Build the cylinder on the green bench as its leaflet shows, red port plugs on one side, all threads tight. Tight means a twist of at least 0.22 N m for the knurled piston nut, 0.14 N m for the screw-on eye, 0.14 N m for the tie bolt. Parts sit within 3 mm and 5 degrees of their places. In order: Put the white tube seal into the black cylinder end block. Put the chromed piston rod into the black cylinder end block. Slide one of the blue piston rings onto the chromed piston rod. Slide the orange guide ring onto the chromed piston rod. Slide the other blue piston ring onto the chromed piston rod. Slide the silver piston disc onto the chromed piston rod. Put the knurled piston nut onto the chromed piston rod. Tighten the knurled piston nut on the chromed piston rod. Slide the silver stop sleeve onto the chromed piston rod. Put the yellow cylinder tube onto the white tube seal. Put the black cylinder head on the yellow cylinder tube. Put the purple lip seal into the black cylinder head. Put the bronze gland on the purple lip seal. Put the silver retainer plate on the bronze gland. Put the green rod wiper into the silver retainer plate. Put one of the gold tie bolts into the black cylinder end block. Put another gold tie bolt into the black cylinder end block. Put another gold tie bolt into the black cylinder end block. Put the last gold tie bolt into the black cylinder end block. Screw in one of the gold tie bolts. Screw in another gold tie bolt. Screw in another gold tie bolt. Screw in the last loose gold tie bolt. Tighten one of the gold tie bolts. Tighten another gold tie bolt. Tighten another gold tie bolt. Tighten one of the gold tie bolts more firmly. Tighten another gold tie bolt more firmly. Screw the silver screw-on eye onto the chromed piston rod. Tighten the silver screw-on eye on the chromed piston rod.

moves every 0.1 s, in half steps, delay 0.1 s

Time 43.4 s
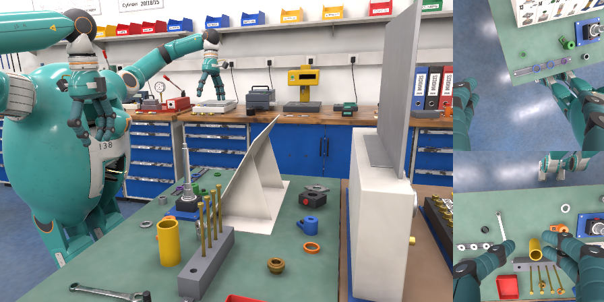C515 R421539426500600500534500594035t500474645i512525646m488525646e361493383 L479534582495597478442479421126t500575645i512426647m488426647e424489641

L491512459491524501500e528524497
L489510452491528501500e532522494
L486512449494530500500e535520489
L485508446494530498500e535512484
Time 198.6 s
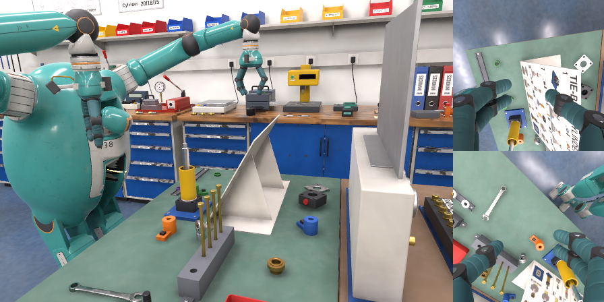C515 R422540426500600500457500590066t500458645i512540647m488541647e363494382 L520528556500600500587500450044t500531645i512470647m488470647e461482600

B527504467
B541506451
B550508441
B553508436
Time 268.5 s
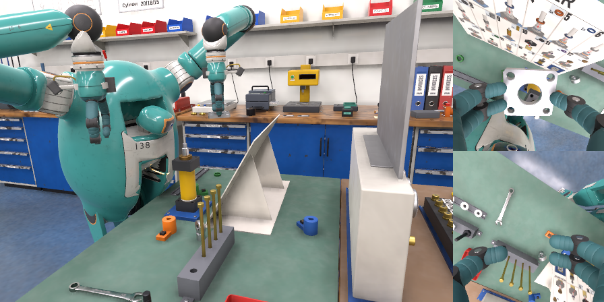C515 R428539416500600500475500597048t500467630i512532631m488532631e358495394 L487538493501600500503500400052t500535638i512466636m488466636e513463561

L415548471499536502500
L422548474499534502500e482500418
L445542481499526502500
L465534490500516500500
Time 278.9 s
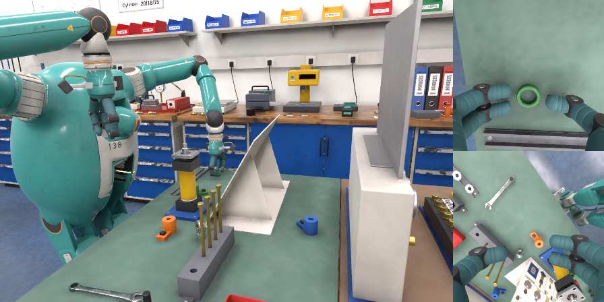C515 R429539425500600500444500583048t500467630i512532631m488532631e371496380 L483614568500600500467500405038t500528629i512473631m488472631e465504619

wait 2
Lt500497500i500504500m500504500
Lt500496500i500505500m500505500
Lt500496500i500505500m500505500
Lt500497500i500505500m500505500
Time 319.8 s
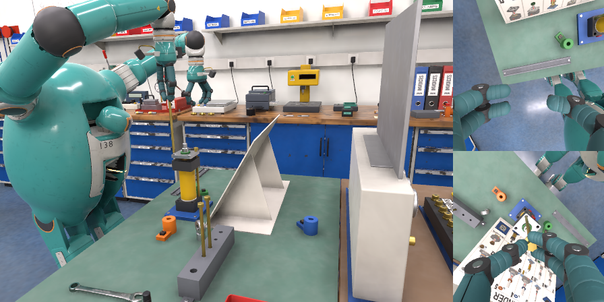C515 R455523481499600506457494590000t500491645i512507646m488510647e415484418 L469540557500600500444500417041t500530629i512472630m488472630e443482627

R499506502t500509496i500495498m500489495
R499508502
R500510500
R502510501
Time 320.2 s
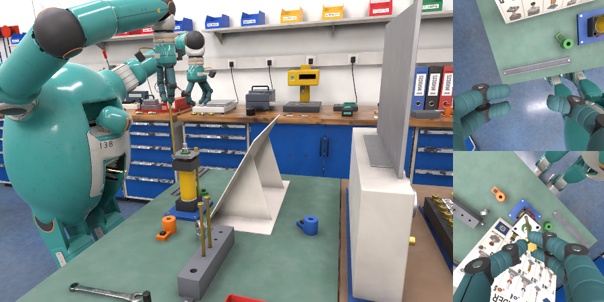C515 R455524481499600506457494590000t500491645i512507646m488510647e415484418 L469540557500600500444500417041t500530629i512472630m488472630e443482627

R501510503
R499512502
R500512500
R500512500
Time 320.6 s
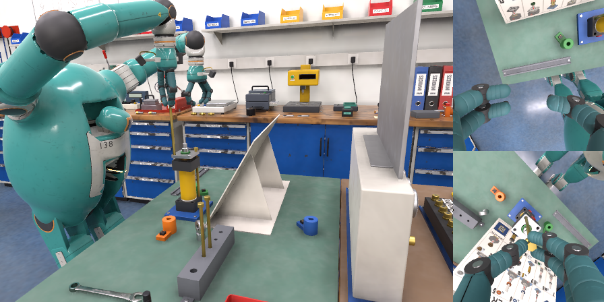C515 R455527481499600506457494590000t500491645i512507646m488510647e416486417 L469540557500600500444500417041t500530629i512472630m488472630e443482627

R500512500
R500510500
R500510500
R501510498
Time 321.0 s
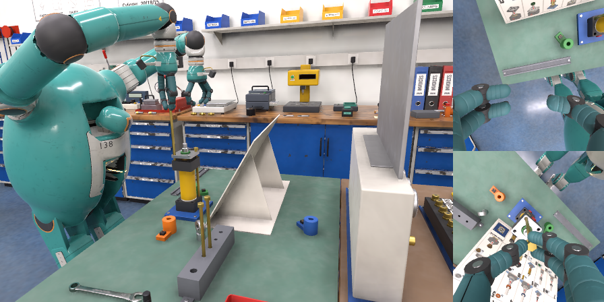C515 R455529481499600506457494590000t500491645i512507646m488510647e416487417 L469540557500600500444500417041t500530629i512472630m488472630e443482627

R501506498
hold
hold
R500528500
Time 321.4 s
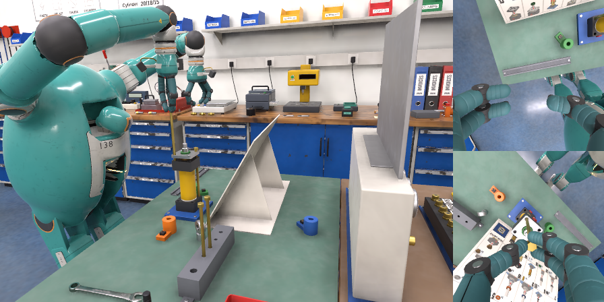C515 R455531481499600506457494590000t500491645i512507646m488510647e416488416 L469540557500600500444500417041t500530629i512472630m488472630e443482627

R500554500502500501500
R501566498
R501566498503500499500e500528487
R498568499
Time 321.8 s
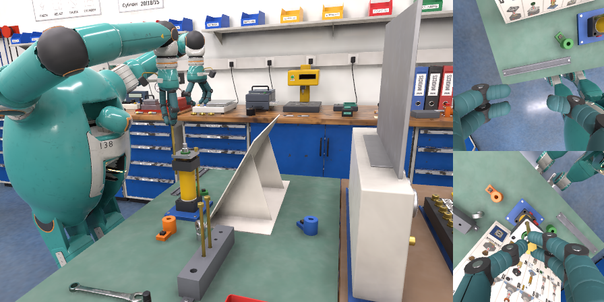C515 R455542481498600507457493590000t500491645i512507646m488510647e417493415 L469540557500600500444500417041t500530629i512472630m488472630e443482627

R498564499
R499558502
R502546501
R502534501t500506498i500498499m500492496
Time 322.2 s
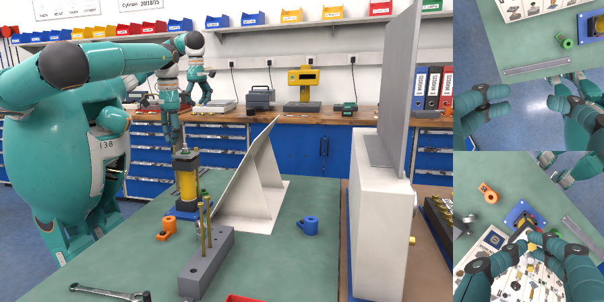C515 R455556481499600507456493590000t500491645i512507646m488510647e417500413 L469540557500600500444500417041t500530629i512472630m488472630e443482627

R500524500
R500518500
R502514501
R500512500
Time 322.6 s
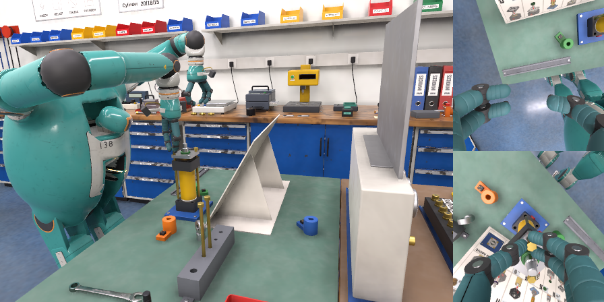C515 R455561481499600507456493590001t500491645i512507646m488510646e418504412 L469540557500600500444500417041t500530629i512472630m488472630e443482627

R501510498
hold
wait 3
Rt500505498m500494497
Rt500502499i500499500m500498499
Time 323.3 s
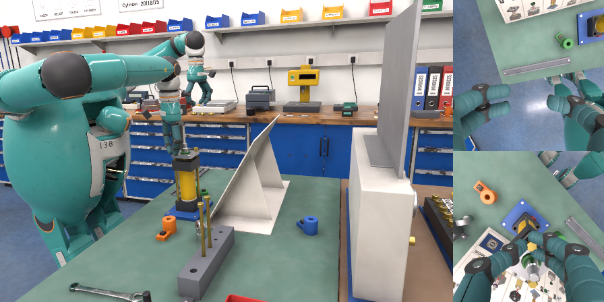C515 R456563481499600507456493590001t500491645i512508646m488510646e418505412 L469540557500600500444500417041t500530629i512472630m488472630e443482627

Rt500499500i500501500m500501500
R498500499t500498500i500502500m500502500
Rt500496500i500504500m500503500
R500500500t500495500i500505500m500504500
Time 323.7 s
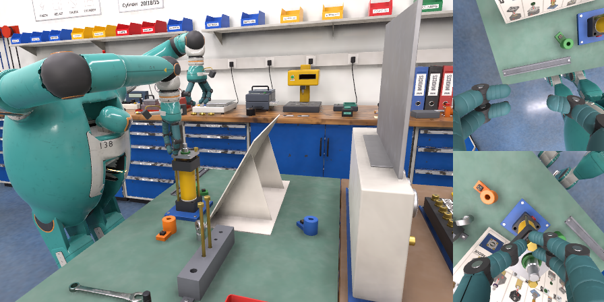C515 R455563481499600507456493590004t500490645i512508646m488512647e418505412 L469540557500600500444500417041t500530629i512472630m488472630e443482627

Rt500490500i500512500m500509500
Rt500492500i500509500m500507500
Rm500504500
hold
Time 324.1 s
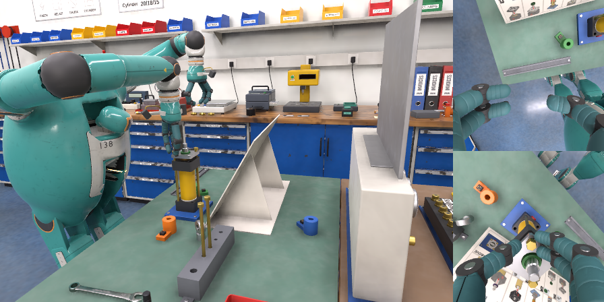C515 R455563481499600508456493590021t500481645i512518646m488519647e418505412 L469540557500600500444500417041t500530629i512472630m488472630e443482627

hold
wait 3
R500484500500502500500
R500468500500506500500
R499460496500518500500
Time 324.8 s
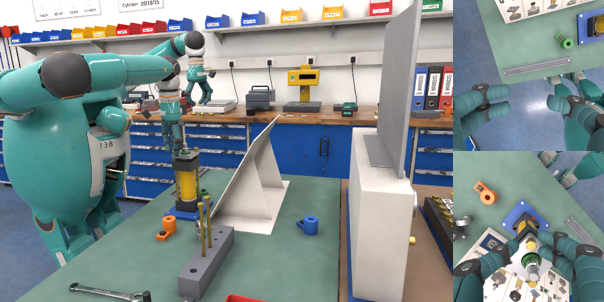C515 R455561481499600508457493590024t500479645i512520646m488520647e418504412 L469540557500600500444500417041t500530629i512472630m488472630e443482627

R502460488499532502500e489470494
R515472463499548502500e481474483
R526488435499560502500e472488469
R531498420501566503500e467496466
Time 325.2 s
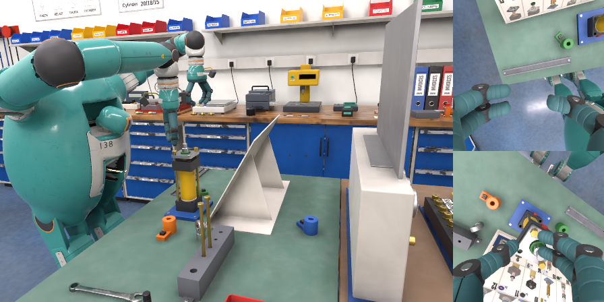C515 R457554477500600507480493598024t500479645i512520646m488520647e415499410 L469540557500600500444500417041t500530629i512472630m488472630e443482627

R533500414501570503500
R533500414499572504500
R533502414499572504500
R538498414497570503500
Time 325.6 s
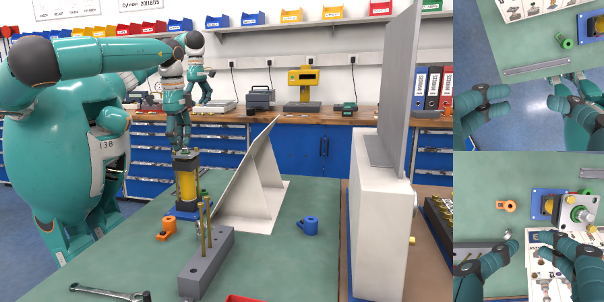C515 R464553458502600507532493594024t500479645i512520646m488520647e408498403 L469540557500600500444500417041t500530629i512472630m488472630e443482627

R539494410497570503500
R537498411497570501500e490492492
R537502411497570503500
R538500414497570503500
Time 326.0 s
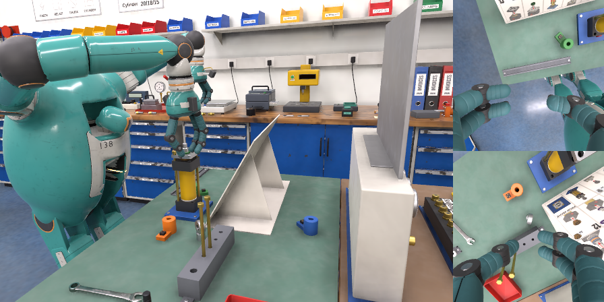C515 R472553439502600505577495564024t500479645i512520646m488520647e405498401 L469540557500600500444500417041t500530629i512472630m488472630e443482627

R538502414495570502500
R537506417495568502500
R531512426497562503500
R520526454497544501500
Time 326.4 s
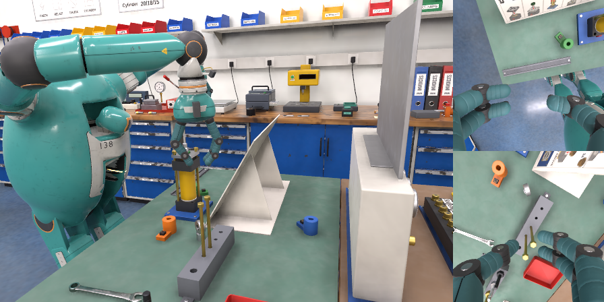C515 R481553419501600501599499515024t500479645i512520646m488520647e407499402 L469540557500600500444500417041t500530629i512472630m488472630e443482627

R509538480498524499500e506510502
R504526495498510499500
hold
hold
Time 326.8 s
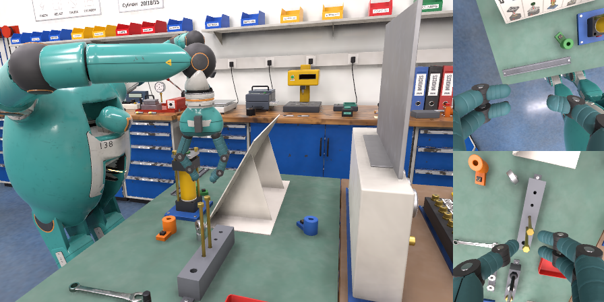C515 R483559413500600500600500492024t500479645i512520646m488520647e409501403 L469540557500600500444500417041t500530629i512472630m488472630e443482627

hold
R500518500
R499536502
R497542501
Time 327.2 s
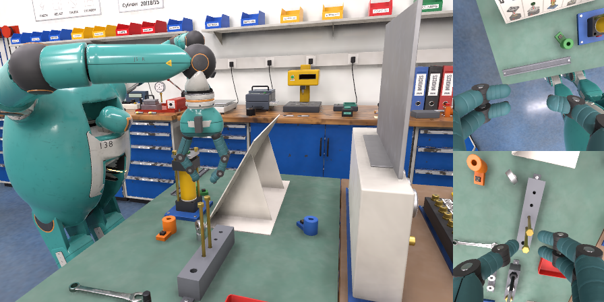C515 R483561413500600500600500492024t500479645i512520646m488520647e409502403 L469540557500600500444500417041t500530629i512472630m488472630e443482627

R497534501
R498528499
R499522497
R499516497
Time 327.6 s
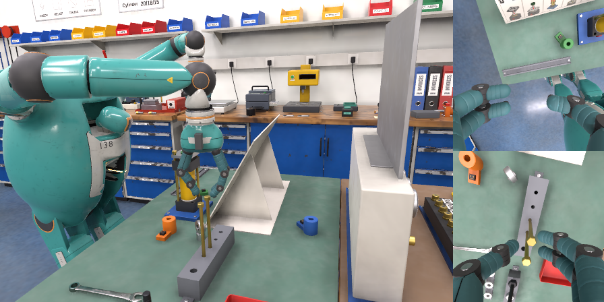C515 R483569413500600500600500492024t500479645i512520646m488520647e409506402 L469540557500600500444500417041t500530629i512472630m488472630e443482627

R500514500
hold
hold
hold
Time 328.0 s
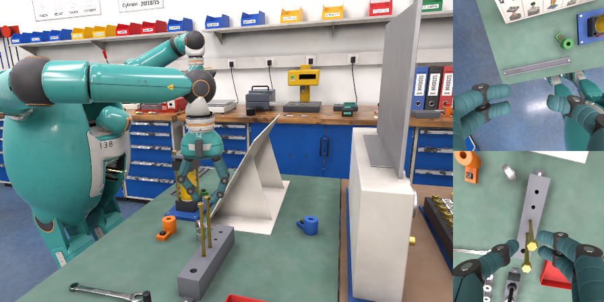C515 R483572413500600500600500492024t500479645i512520646m488520647e409507402 L469540557500600500444500417041t500530629i512472630m488472630e443482627

hold
Rt500504500i500497500m500495500
Rt500505500i500496500
Rm500494500
Rt500505500i500496500m500494500
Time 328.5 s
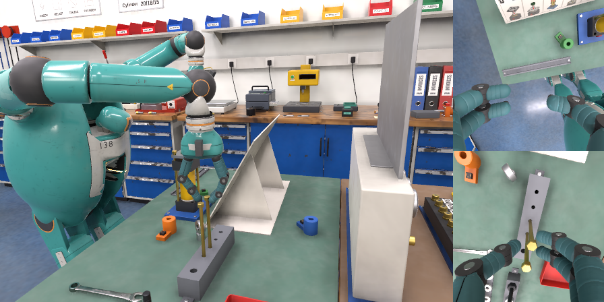C515 R483571413500600500600500492019t500482645i512518646m488517647e409507402 L469540557500600500444500417041t500530629i512472630m488472630e443482627

Rt500505500i500496500m500494500
Rt500505500i500496500m500494499
Rt500505500i500496500m500494499
Rt500505500i500496500m500494500
